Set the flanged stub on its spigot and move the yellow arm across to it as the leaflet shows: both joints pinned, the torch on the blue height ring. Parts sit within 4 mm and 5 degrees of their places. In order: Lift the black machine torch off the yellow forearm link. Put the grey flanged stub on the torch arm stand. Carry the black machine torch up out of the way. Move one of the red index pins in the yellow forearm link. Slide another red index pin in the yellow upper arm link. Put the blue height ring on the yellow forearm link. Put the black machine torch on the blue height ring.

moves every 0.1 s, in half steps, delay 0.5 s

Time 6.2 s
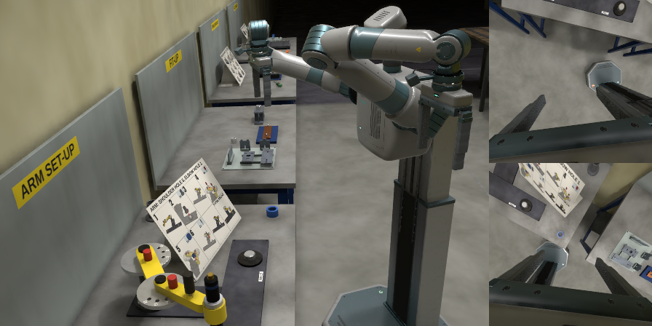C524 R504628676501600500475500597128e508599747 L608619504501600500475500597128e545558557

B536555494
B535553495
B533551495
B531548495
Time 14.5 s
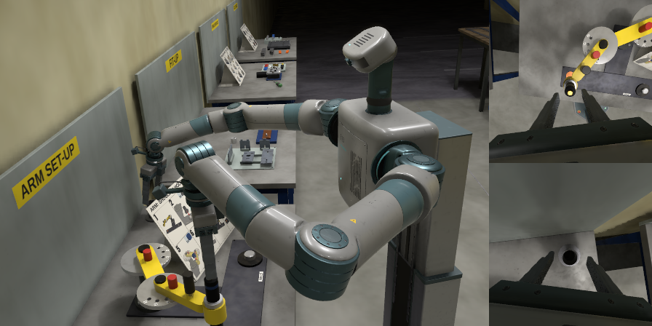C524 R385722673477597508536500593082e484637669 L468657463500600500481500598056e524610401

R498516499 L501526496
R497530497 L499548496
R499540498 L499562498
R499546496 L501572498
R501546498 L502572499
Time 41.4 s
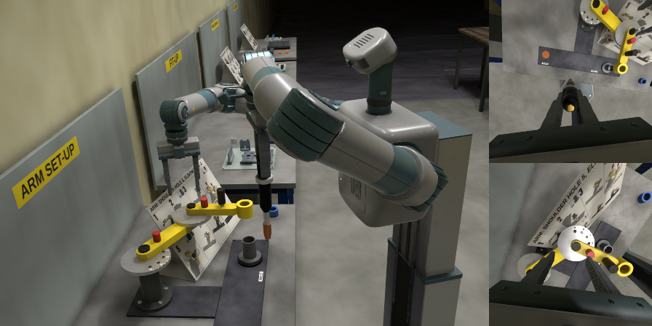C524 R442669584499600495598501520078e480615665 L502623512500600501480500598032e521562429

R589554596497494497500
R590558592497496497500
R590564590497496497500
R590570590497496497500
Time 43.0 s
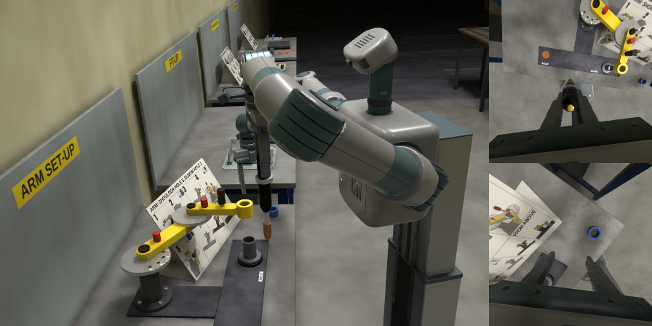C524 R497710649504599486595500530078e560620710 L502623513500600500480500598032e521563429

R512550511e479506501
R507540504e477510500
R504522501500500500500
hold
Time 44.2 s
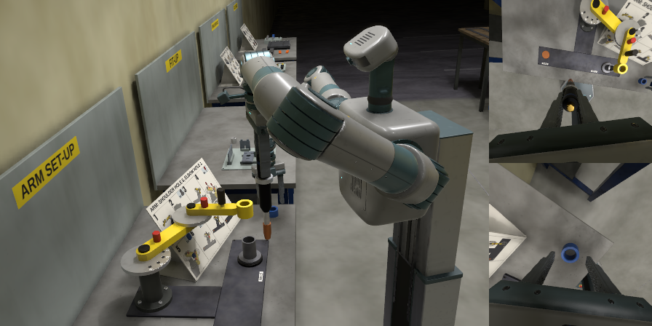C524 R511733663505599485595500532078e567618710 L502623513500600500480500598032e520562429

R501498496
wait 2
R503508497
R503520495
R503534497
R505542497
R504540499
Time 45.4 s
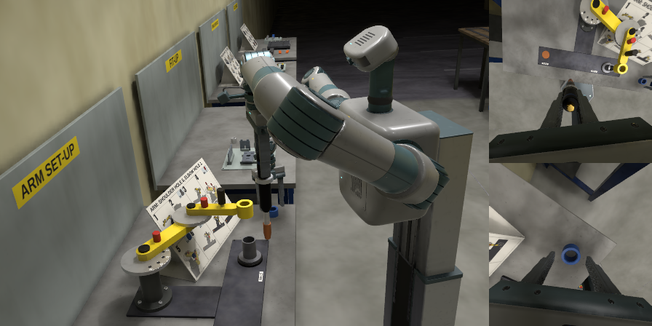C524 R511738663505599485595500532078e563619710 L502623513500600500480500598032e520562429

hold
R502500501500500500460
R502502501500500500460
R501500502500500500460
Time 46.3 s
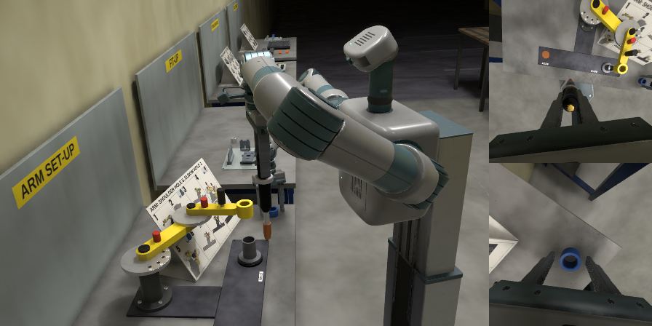C524 R511743663505599485595500532066e560620709 L502623513500600500480500598032e520562429

R474390466500492500500e523498500
R461382452500490500500
R452382440500486500500
R445384432500484500500
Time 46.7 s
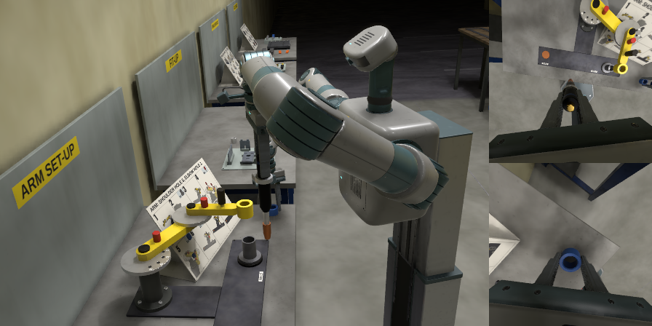C524 R511740663505599485595500532049e561620710 L502623513500600500480500598032e520562429

R442386429500484500500
R445388426501482498500
R449390420500480500500
R453394411500480500500
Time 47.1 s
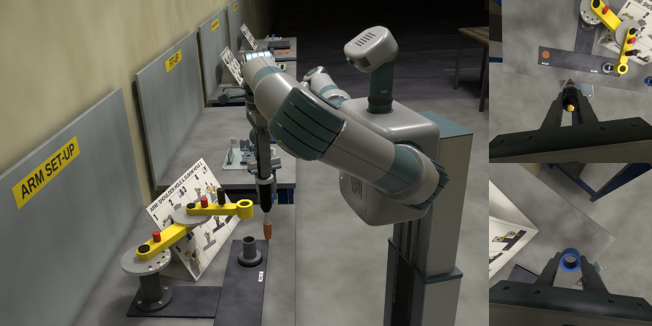C524 R505720656505599485593500537049e565619710 L502623513500600500480500598032e520562429

R460400401498478499500
R468408394498478499500
R476416386500478500500
R482422379500480500500e360494449 Le498502501
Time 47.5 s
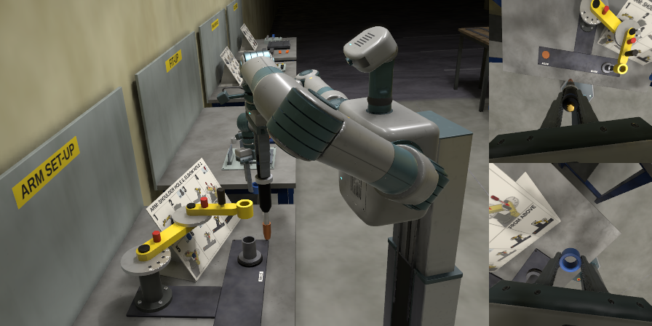C524 R495702645507599486589500546049e553621709 L502623513500600500480500598032e520562429

R487428375500480500500e355486437
R490434371500482500500e356480427
R497440369498482499500e361476416
R502446366498484499500e365474407
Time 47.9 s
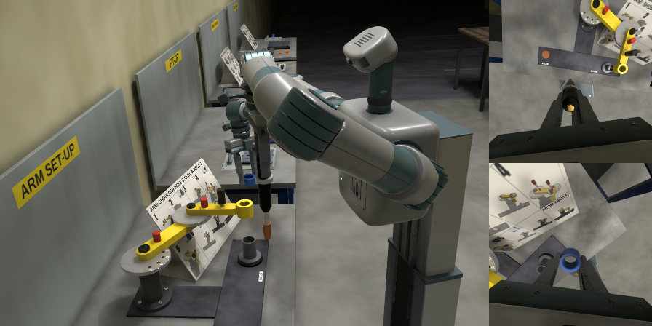C524 R489688630509599487583500555049e538622706 L502623513500600500480500598032e521562429

R504452367498486499500
R504460373500488500500
R504476391500490500500
R504496414
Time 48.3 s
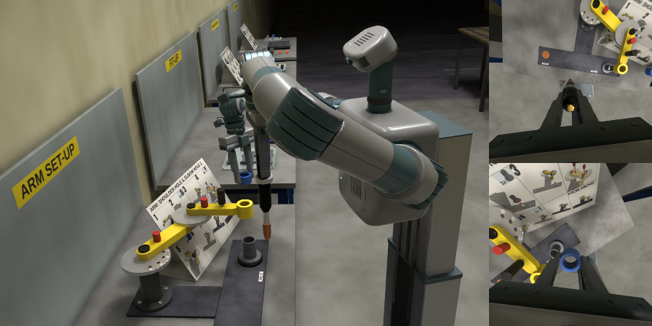C524 R486677610510599489577500564049e515620696 L502623513500600500480500598032e520562429

R504520445498496499500
R504538470
R503542488
R501538496e498518499
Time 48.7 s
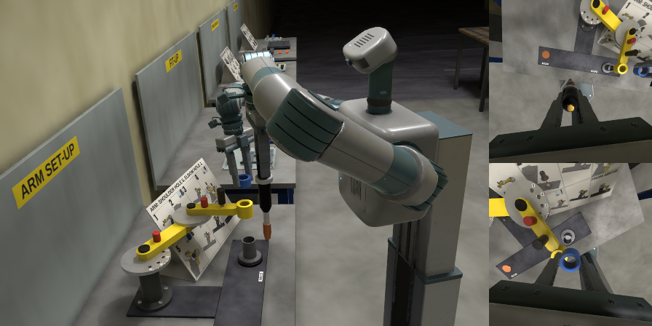C524 R486669589511599489571500570049e493616680 L502623513500600500480500598032e520562429

R501524498
hold
hold
hold
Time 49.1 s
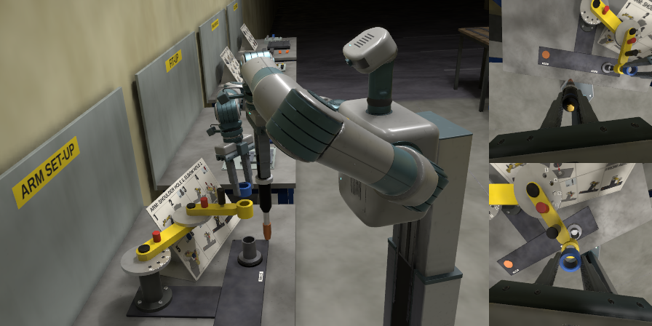C524 R486673579512599489570499572049e484616670 L502623512500600501480500598032e521562429

hold
hold
hold
hold
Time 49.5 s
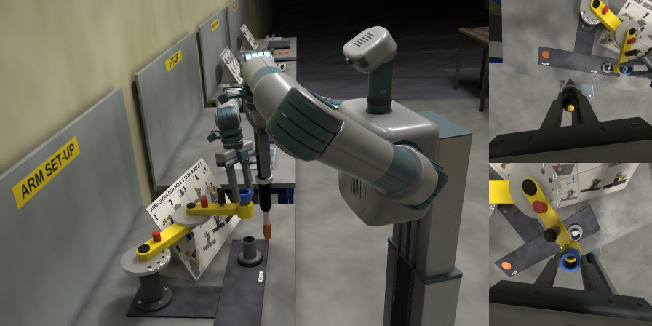C524 R486677579512599489569500572049e483619670 L502623513500600500480500598032e520562429

R504498499
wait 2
R504506499
R504514499
R504518499
R502518499
R502512499
hold
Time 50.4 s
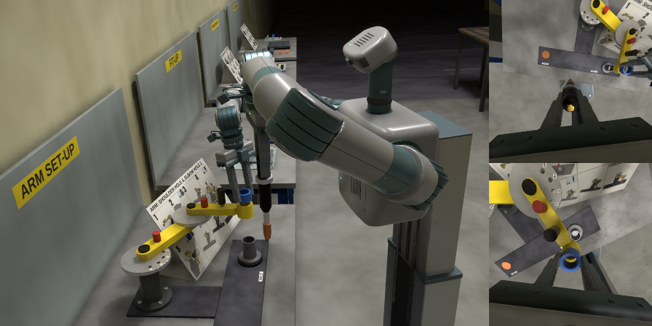C524 R486677579512599489570500572049e484619670 L502623512500600500480500598032e520562429

hold
hold
hold
R504500499500500500529 L501492513
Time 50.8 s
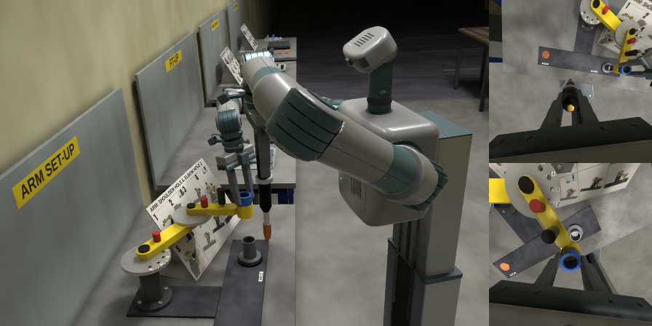C524 R486680579512599489569500572049e484621670 L502623513500600500480500598032e520562429

R504496499 L501488529
R504486501 L495482559
R503470503 L490478586e469476581
R503454505 L484474608e462470604
R504444509 L481472621e463470616
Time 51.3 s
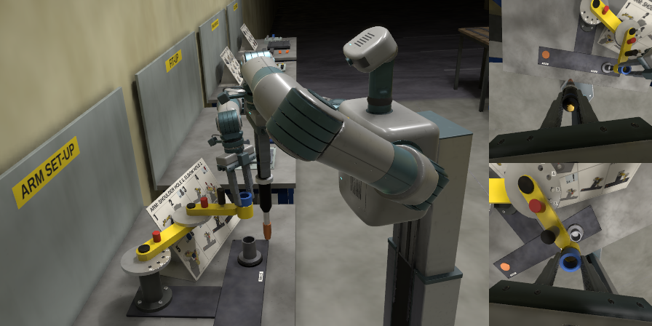C524 R486681579511599489570500572049e484621670 L502623513500600501480500598032e520562429

R506440531 L477472626499500502500e463474625
R508442558 L474474630e466482630
R511446592 L472474631e469488633
R512452619 L469474633e476492632
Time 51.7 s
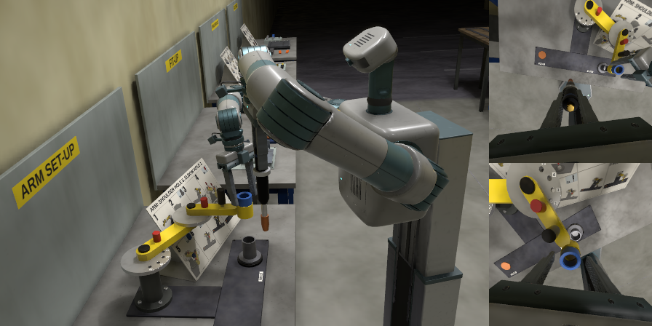C524 R486678579511599489569500572078e484620670 L501621522501600500480500598032e517560437

R513466634 L467476632e480498633
R507478638 L466480630e483504634
R501492637 L467490617e488510625
R492502632 L471500602e491514611
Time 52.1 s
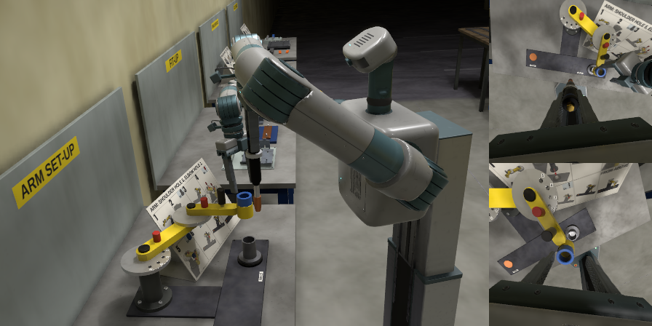C524 R487668588511599489570500572078e490615677 L495617546500600500480501598032e510554463

R489508619 L480514575
R488512602 L487526550
R490510576 L493530525
R493506550 L498526508
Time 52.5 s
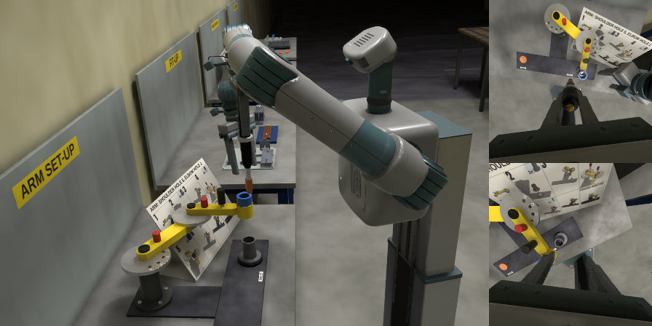C524 R488664608511599488570501572078e506615690 L490614566500600499481501598032e507554480

R497502526 L502516501
R499500510
hold
hold
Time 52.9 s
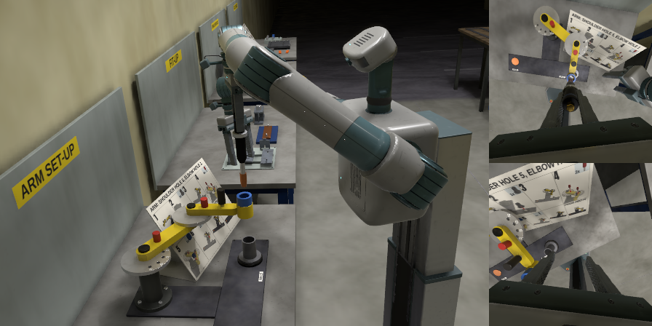C524 R486665628512599488569501572078e524618701 L486617580500600500480500598032e506556495

hold
hold
hold
hold
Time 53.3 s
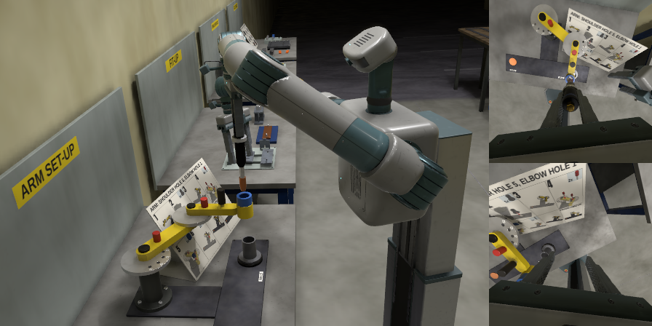C524 R485666633512599488569500572078e529619703 L486621580500600500480500598032e504558496

R503496495
L505494497
hold
R503498497
L503494497
hold
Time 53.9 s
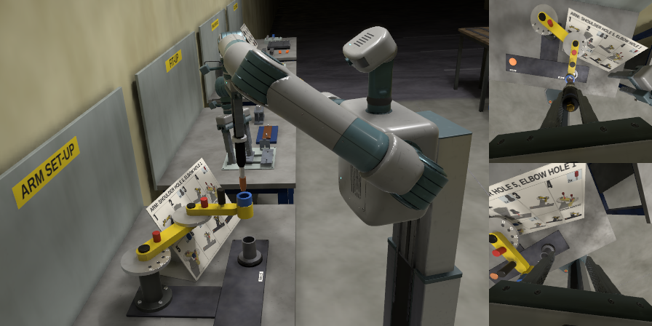C524 R484666633511599489570500572078e529619703 L486621580500600500480500598032e504558496

hold
L503504495
L504516493
L504540493
L503562495
L503580497e477534502
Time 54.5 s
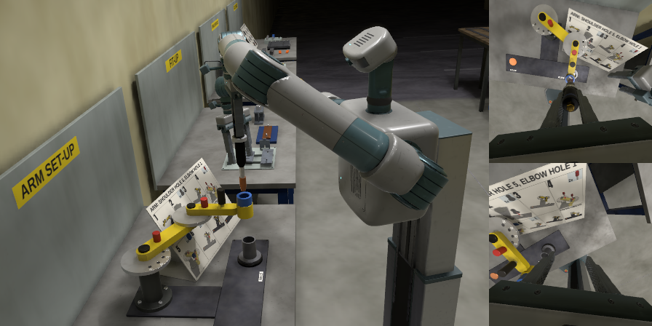C524 R484666632511599489569500572078e529619703 L486621580500600500480500598032e504558496

L503590497e476538504
L503586497e478536507
L503578497
L503570497
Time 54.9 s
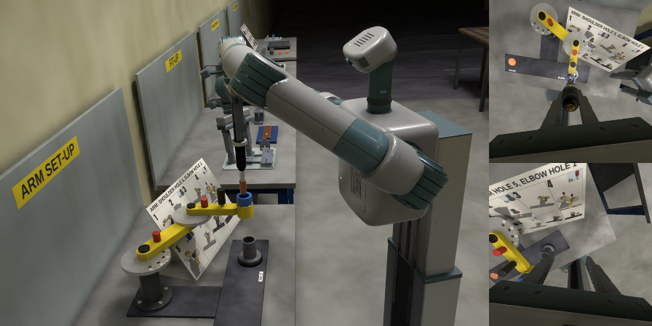C524 R485666632511599489569500572078e529619703 L486627580500600500480500598032e503561495

L505568497
L505568497
L505566497
L505564497
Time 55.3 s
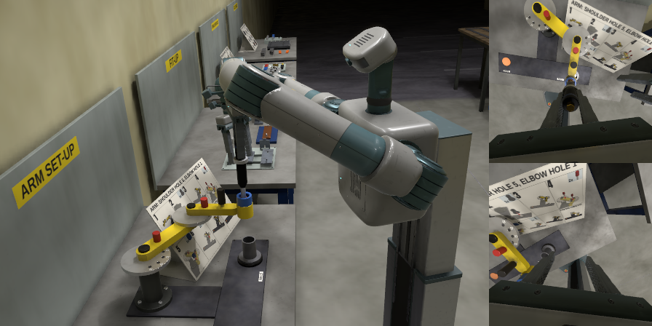C524 R484666632511599489569500572078e529619703 L485642579500600500480500598032e499566495

L507560498e486530513
L507556498e488526513
L505548497
L505538497
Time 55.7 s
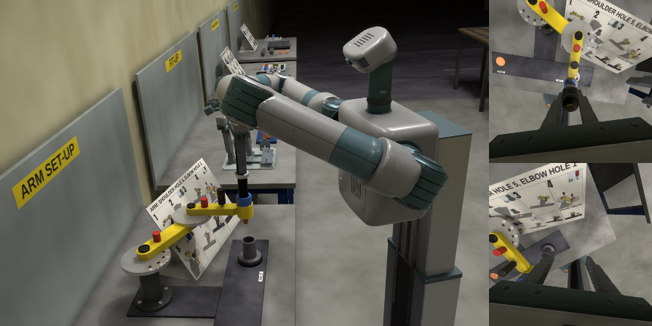C524 R484666632511599489569500572078e529619703 L485653579500600500480500598032e496571495

L505528497
L502516499
hold
hold
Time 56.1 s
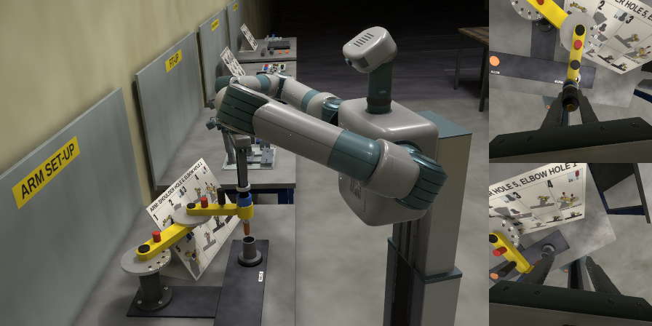C524 R484666632511599489570500572078e529619703 L486665579500600500480500598032e493576496

hold
L503498497499500502540
L503496497499500502540
L505484497500500500534
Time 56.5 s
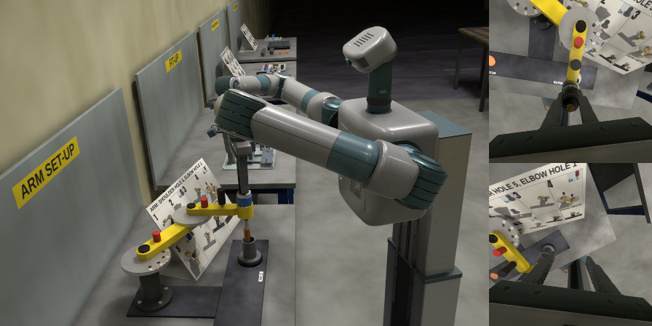C524 R484666632511599489569500572078e529619703 L486669579500600500480500598032e492579497

L504470499500500500500
L502442499
L501418498
L502408494
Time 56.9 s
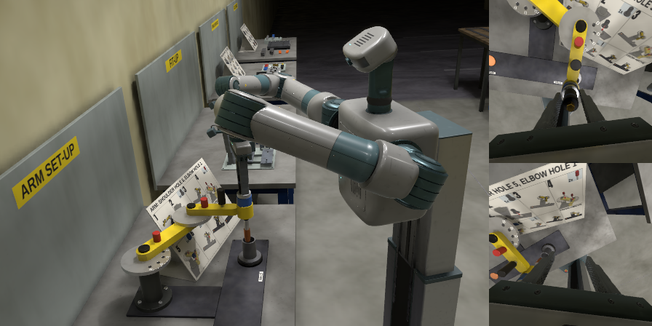C524 R485666632511599489570500572078e529619703 L486669579500600500480500598072e493578497

L507412489
L513418466e520458470
L522426442e522456446
L531438413e522458417
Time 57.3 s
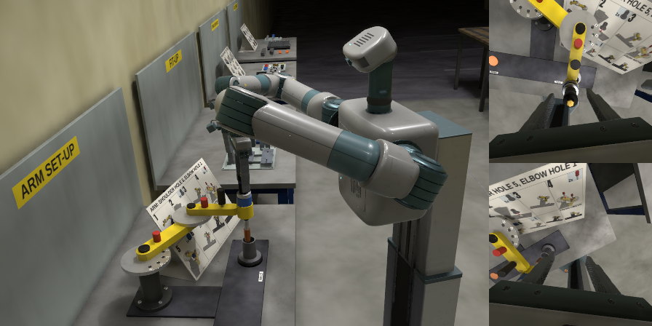C524 R484666632511599489570500572078e529619703 L486663579500600500481500598080e493577496

L537452392e521466398
L541472376e520478385
L538488371e521490381
L536500379e519498389
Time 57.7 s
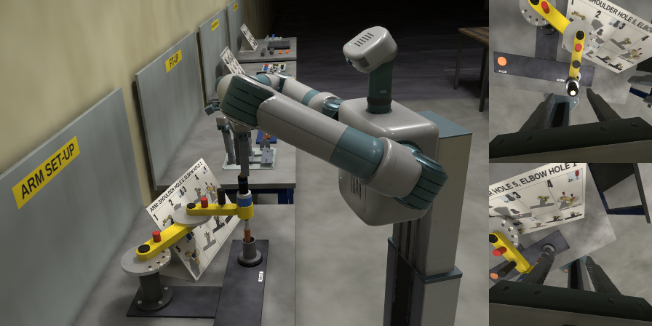C524 R484666632511599489569500572078e529619703 L487647575499600500480500598080e498568491

L529506396e519504404
L523506421
L518506447
L512502470
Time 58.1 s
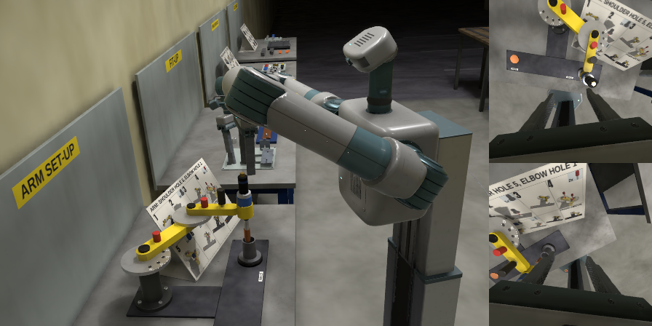C524 R485666632511599489569500572078e529619703 L493641557499600500480499598080e502563472

hold
hold
hold
hold
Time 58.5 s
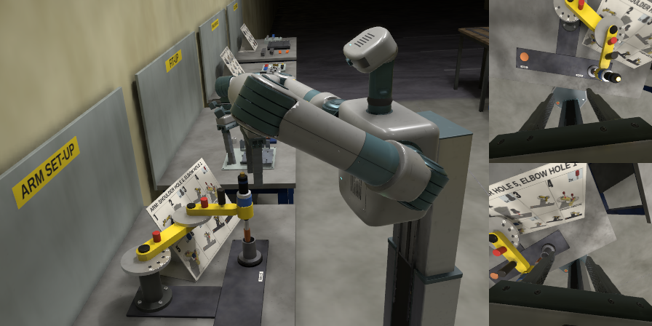C524 R485666632511599489570500572078e529619703 L496642543499600500481499598080e504563459

hold
hold
hold
hold
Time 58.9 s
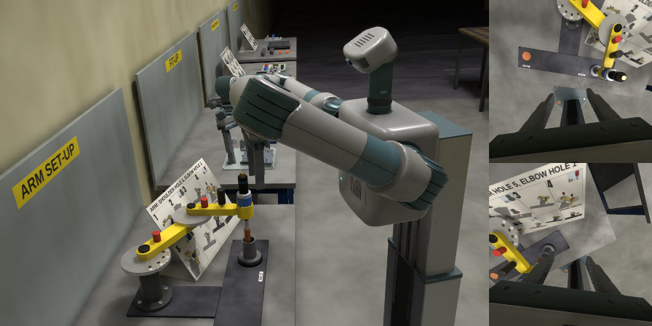C524 R484666632511599489570500572078e529619703 L497643541500600500480500598080e505563456

hold
hold
hold
hold
